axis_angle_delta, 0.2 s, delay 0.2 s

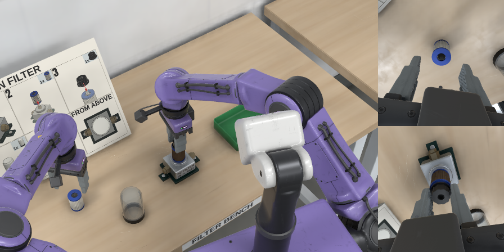R 552 -25 116, 0 0 -100, -100 -6 0, 30. L 550 266 97, 0 0 -100, -57 -82 0, 62. Base. Camera -369 321 1300, 61 -25 -75, -40 -92 -2

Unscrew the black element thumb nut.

right position: 0.1 0.0 0.1; rotation: 0.00 0.00 1.00 59.8; gripper: 0.0
left position: 0.0 0.0 0.0
